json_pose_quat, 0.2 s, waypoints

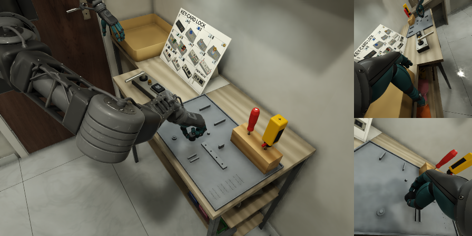R 468 -372 67, 0 0 -100, 97 -26 0, 21, tips 15 29 124, 24 66 125, 6 65 125, -10 40 60. L 453 394 149, 0 0 -100, -42 91 0, 96, tips 15 12 123, 21 -106 124, 4 -106 125, -13 -107 122. Base. Camera 93 -871 783, 37 60 -71, 85 -53 -1
{"right": {"position": [0.468, -0.372, 0.067], "rotation": [0.000, 0.793, 0.609, -0.003], "gripper": 0.021, "thumb": [0.015, 0.029, 0.124], "index": [0.024, 0.066, 0.125], "middle": [0.006, 0.065, 0.125], "ring": [-0.010, 0.040, 0.060]}, "left": {"position": [0.453, 0.394, 0.149], "rotation": [0.001, 0.218, -0.976, 0.002], "gripper": 0.096, "thumb": [0.015, 0.012, 0.123], "index": [0.021, -0.106, 0.124], "middle": [0.004, -0.106, 0.125], "ring": [-0.013, -0.107, 0.122]}, "base": [0.000, 0.000, 0.000]}

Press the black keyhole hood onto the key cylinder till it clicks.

{"right": {"position": [0.468, -0.372, 0.075], "rotation": [-0.001, 0.793, 0.610, -0.004], "gripper": 0.006, "thumb": [0.017, 0.048, 0.118], "index": [0.023, 0.057, 0.123], "middle": [0.006, 0.055, 0.121], "ring": [-0.010, 0.041, 0.057]}, "left": {"position": [0.453, 0.394, 0.150], "rotation": [-0.001, 0.217, -0.976, 0.003]}, "base": [0.001, 0.000, 0.000]}
